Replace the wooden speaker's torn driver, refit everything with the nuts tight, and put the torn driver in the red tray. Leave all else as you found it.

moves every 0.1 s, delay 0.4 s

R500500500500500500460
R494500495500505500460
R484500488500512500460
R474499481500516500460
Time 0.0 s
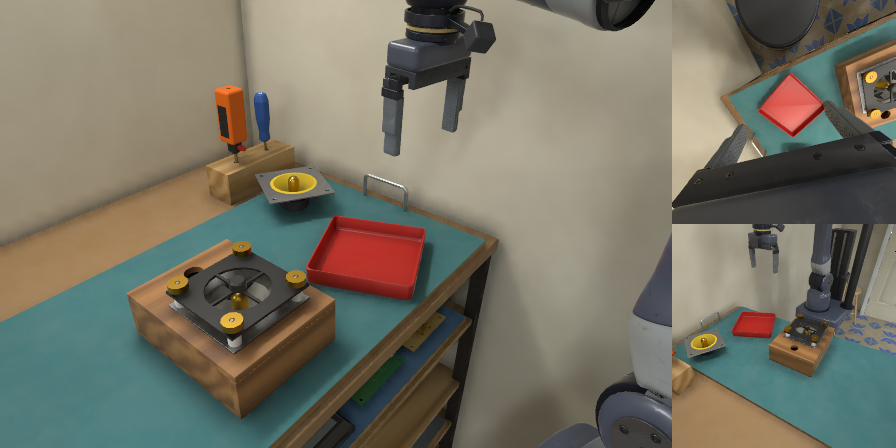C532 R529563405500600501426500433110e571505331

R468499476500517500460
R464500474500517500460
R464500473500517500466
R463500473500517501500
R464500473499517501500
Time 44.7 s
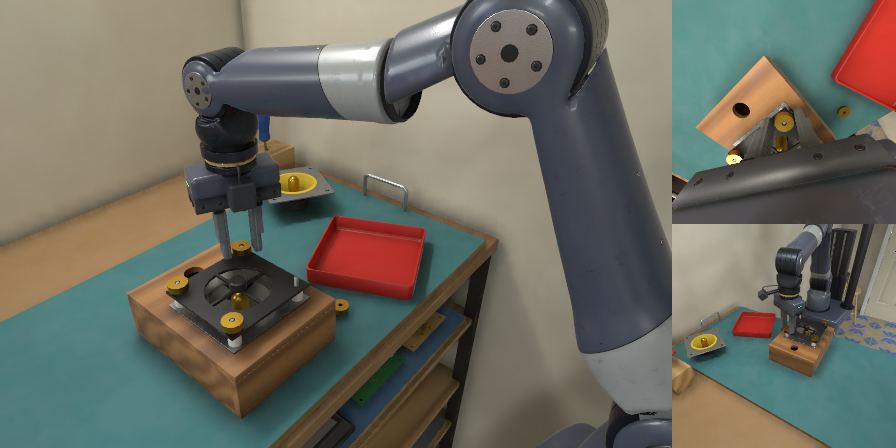C532 R467599392500600500597500525032e536519347

R501499500500552499500
R500500499500552500500
R501500499500552500500
R501499500500552500500
R501499500500552500500
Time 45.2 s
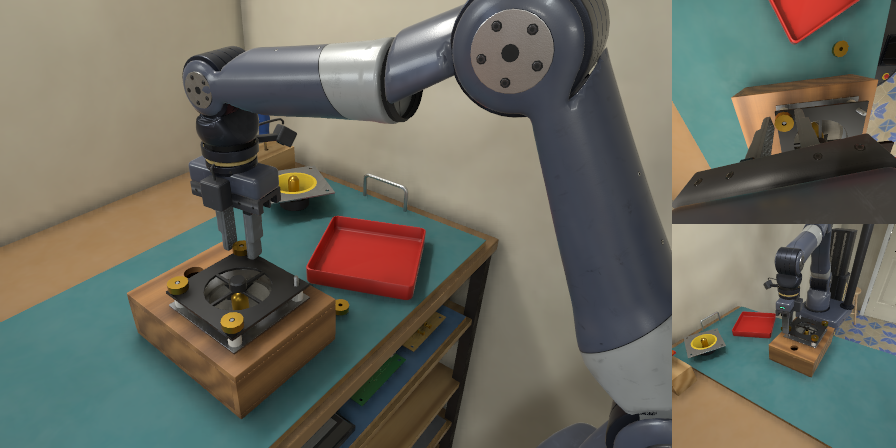C532 R468599392500600500568500426032e536519347

R501499500500553500500
R502499500500553500500
R502499500500552500500
R501499500500553499500
R501499500500552499500
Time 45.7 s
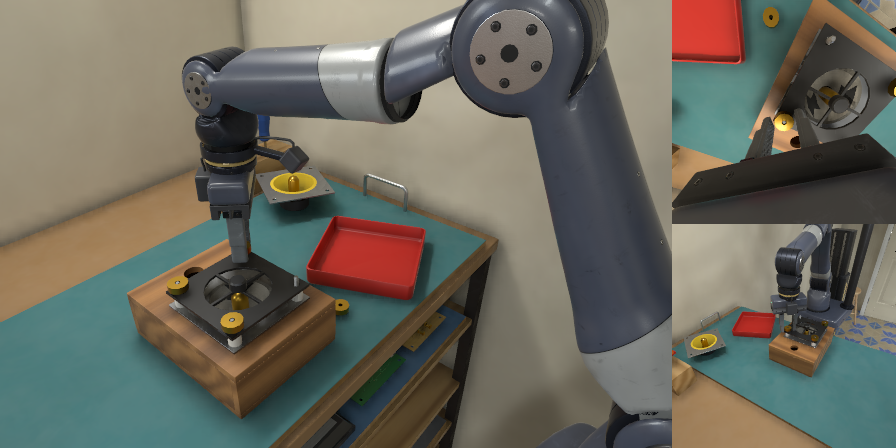C532 R467599392500600500486500401032e536519347

R501500500500552500500
R501499500501552500500
R501499500500552500500
R501499499500552500500
R501500500500553500500
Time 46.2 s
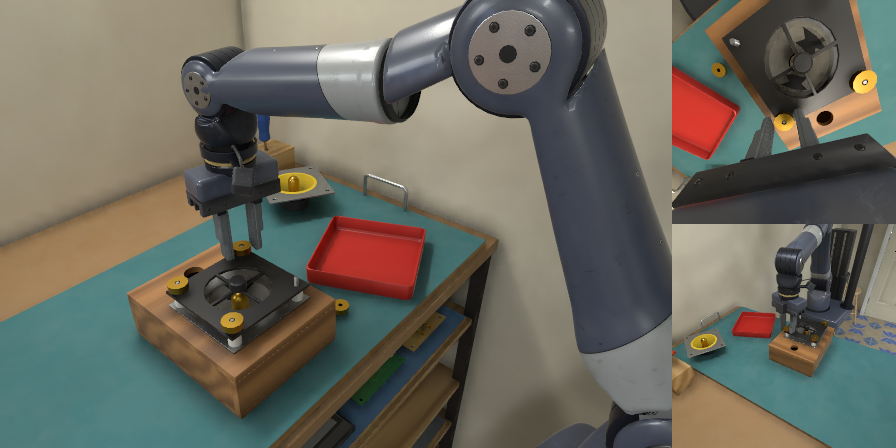C532 R468599392500600500410500457032e536519347

R501499500500553500500
R501499500500553500500
R501499500501552500500
R501499500501552500500
R501499499500548500500
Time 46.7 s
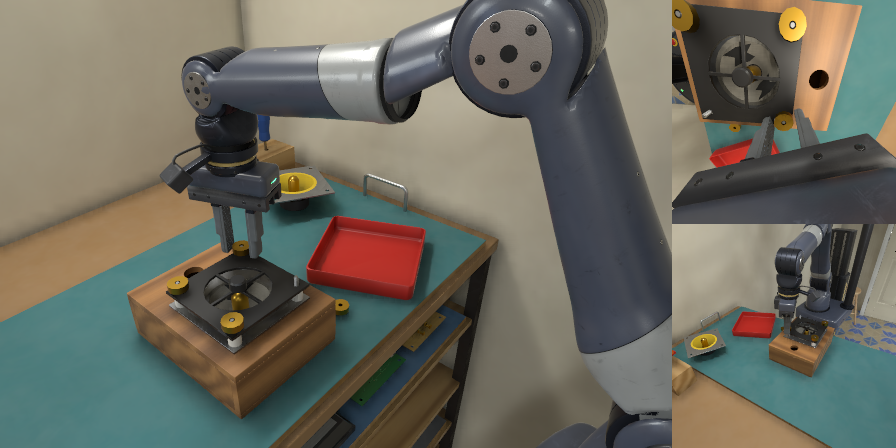C532 R468599392500600500414500552032e536519347

R501500499500530500500
R501500500500512500500
hold
hold
R501499500500508500500
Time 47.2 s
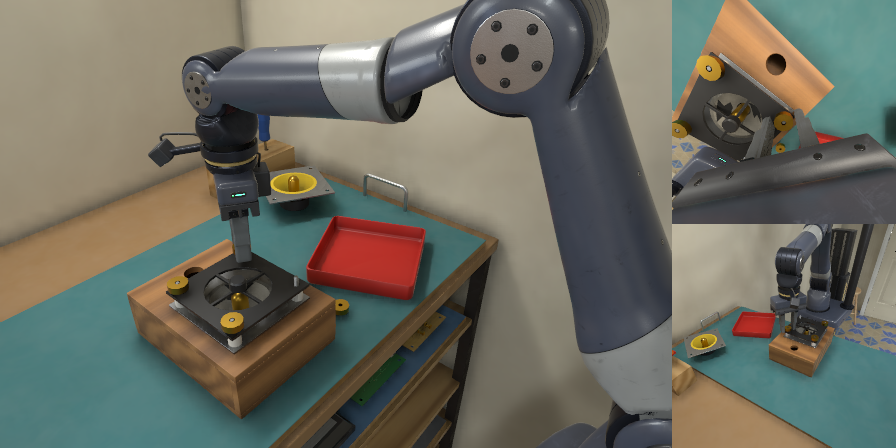C532 R467599392500600500481500598032e536519347

R501499500500516500468
R501499500500513500500
hold
hold
hold
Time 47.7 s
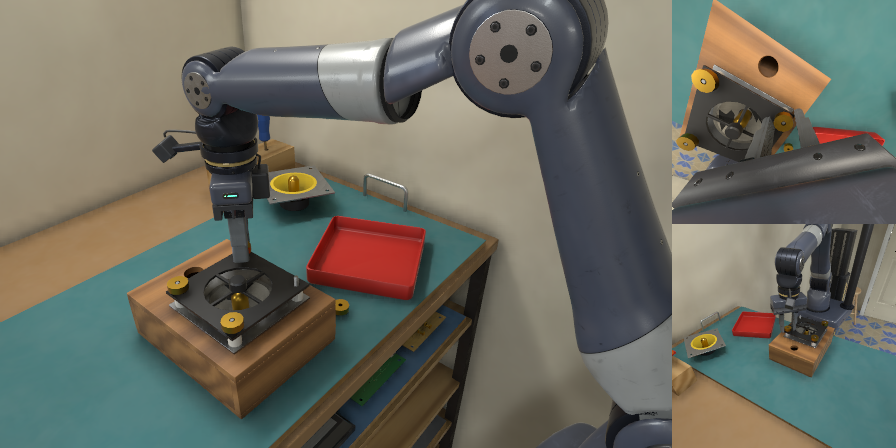C532 R467599392500600500495500600030e536519347

hold
R501499500500487500500
R501499500500473500500
R501499500500460501500
R501499500500452501500
R501499500500449501500
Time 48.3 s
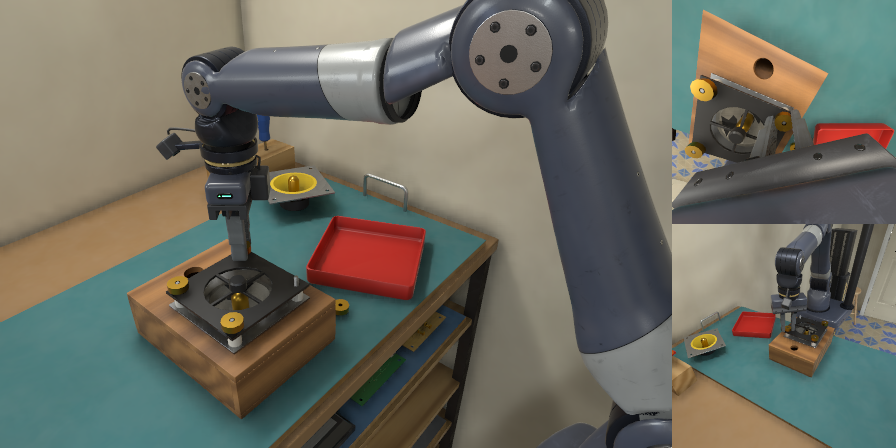C532 R467599392500600500497500600023e536519347

R501499500500448501500
R501499500500448501500
R501499500500448501500
R501499500500448501500
R501499500499448500500
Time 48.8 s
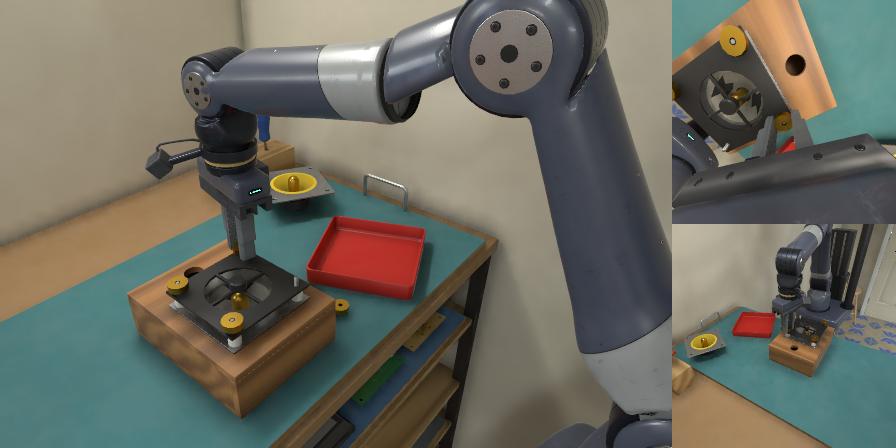C532 R467599392500600500425500566023e536519347

R501499500499447500500
R501499500499448501500
R501499500500448501500
R501499500500448501500
R501499500499447501500
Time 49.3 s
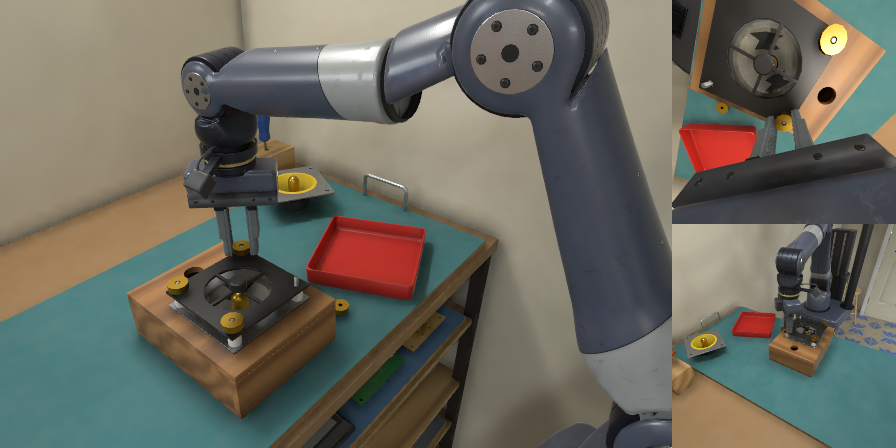C532 R468599392500600500406501465023e536519347

R501499500499448501500
R501499500499448501500
R501499500500448500500
R501499500500448500500
R501499500499448500500
